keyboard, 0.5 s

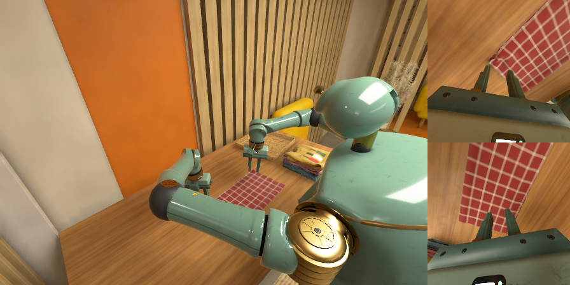R 155 602 769, -6 100 -7, -97 -5 23, 27. L -91 632 627, 14 99 1, 97 -13 -22, 36. Base. Camera 1477, -3 50 87, 100 6 0

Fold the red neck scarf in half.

R> a25 r6 s83 i6 q14 j2 z5 L> d2 r1 w1 k2 q13 j2 z4
